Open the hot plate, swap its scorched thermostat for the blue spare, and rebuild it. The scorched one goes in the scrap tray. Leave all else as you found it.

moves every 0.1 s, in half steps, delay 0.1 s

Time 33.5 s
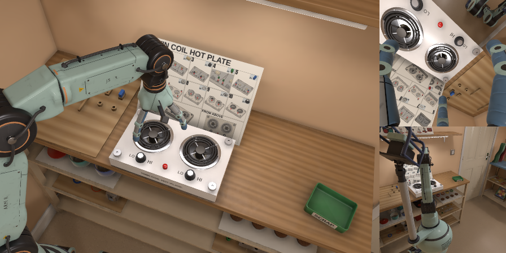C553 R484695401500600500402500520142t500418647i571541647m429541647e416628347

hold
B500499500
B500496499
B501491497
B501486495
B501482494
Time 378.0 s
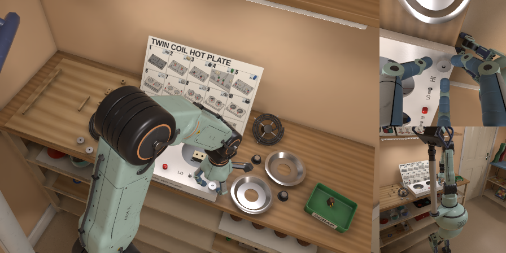C553 R529734372501600500444500417042t500471646i527511646m477517646e482609334

R535476521500426500500m499499500
R542492527500414500500m499499500
R543500528498408501500i499500500
R543502528500406500500
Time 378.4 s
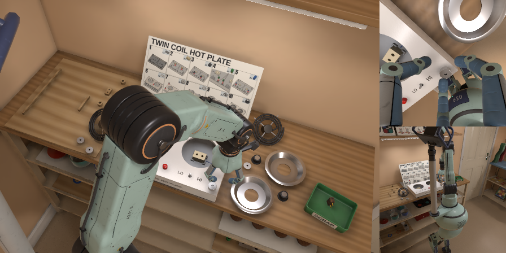C553 R537729378500600500498500400044t500470646i526515646m475515647e484610335

R545506529502406499500
R543512528499408498500
R543516528499406498500
R543516528500406500500
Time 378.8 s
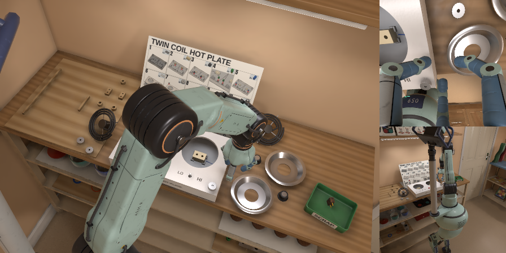C553 R546731384500600499564499423044t500470646i526515646m475515647e492614341

R544516527500406500500
R543518528502408499500
R544524530502406499500
R543530528500406500500
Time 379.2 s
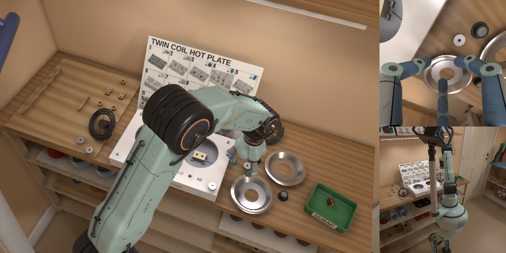C553 R556735390500600500599500484044t500470646i526515646m475515647e499620346

R543532528499408498500
R539530526500414497500
R530524521502432499500
R519516513500456500500
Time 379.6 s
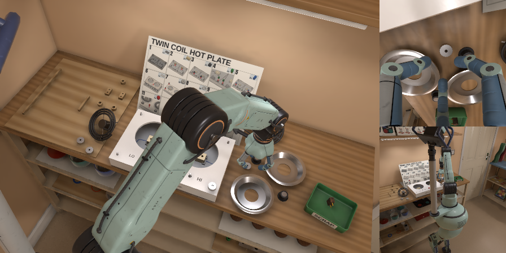C553 R564742396500600499588500548044t500470646i526515646m475515647e507628352

R510508507500478500500
hold
hold
hold
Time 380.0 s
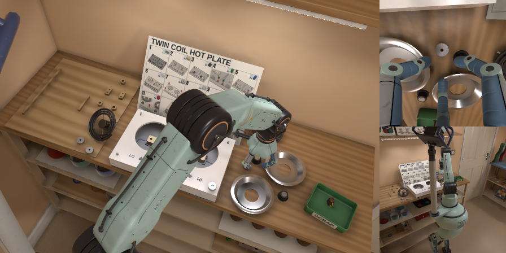C553 R566743398500600500580500561044t500470646i526515646m475515647e510631354

R488512504
R476524508502500499500
R476534508
R482538506
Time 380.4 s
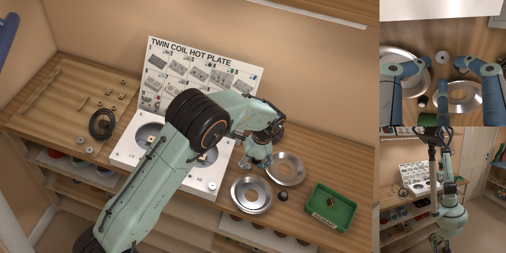C553 R563747399501600500580499561044t500470646i526515646m475515647e509631354

R491532504
R497520502
hold
hold
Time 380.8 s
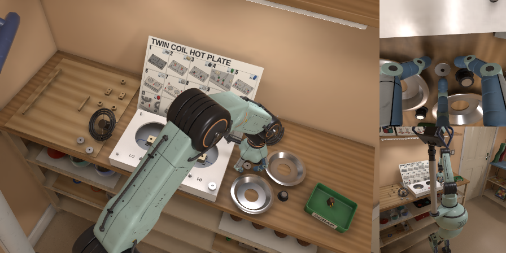C553 R561753399500600500580499560044t500470646i526515646m475515647e510634357

hold
Rt500511500i490494500m510494500
hold
Rt500511500i490494500m510494500
Rt500501500i498499499m502498499
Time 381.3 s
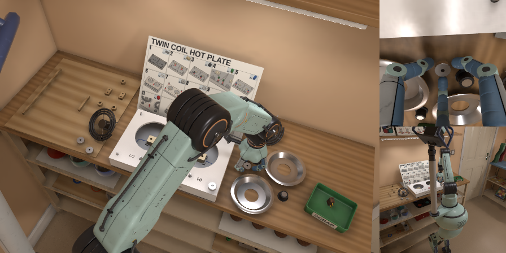C553 R561753399500600500580499560029t500478646i520511647m481511647e510634357

Rt500506497i492495495m509494495
Rt500512494i484491491m517490490
Rt500516492i481489489m520489488
hold
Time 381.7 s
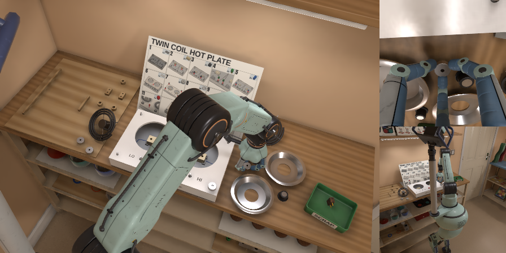C553 R561753399500600500580499560023t500480646i517509645m484509646e510634357

R500492500m518490489
R499480498
R499470498
R500466500m518489490
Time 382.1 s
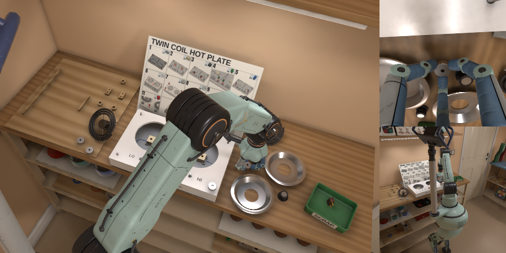C553 R561751399500600500580499560022t500481646i516509645m484509646e509633356

R500472500
hold
hold
hold
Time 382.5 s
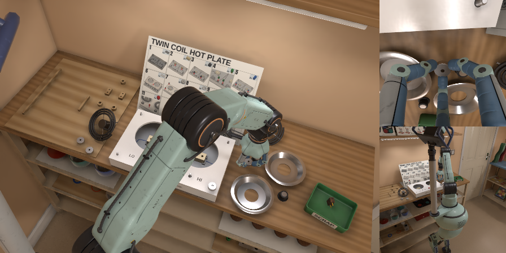C553 R561745399501600500580499560022t500481646i516509645m484509646e508630354

R495492504498484501500
R490484507498464501500
R485476513500442500500
R482470516500422500500
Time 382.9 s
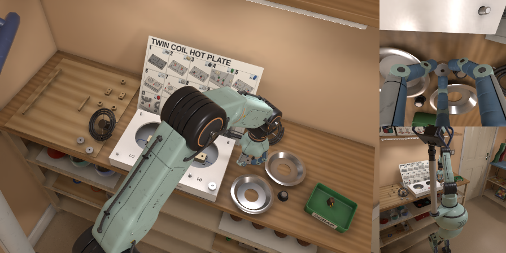C553 R560744400500600500571500570022t500481646i516509645m484509646e507630354

R480466517500410500500
R480464520500406500500
R477470519500406500500
R477474519500406500500
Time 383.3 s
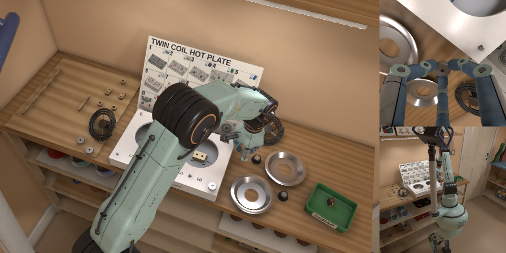C553 R556737404500600500514500599022t500481646i516509645m484509646e503627354

R477478519500406500500
R478480518500404500500
R480480520500404500500
R478480521500404500500
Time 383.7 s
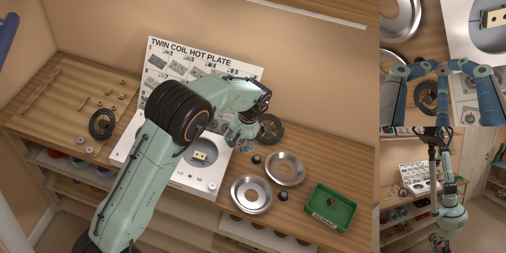C553 R551732408500600500446500584022t500481646i516509645m484509646e499625354

R477484519500406500500
R478486518500406500500
R478490518500406500500
R478494518500406500500
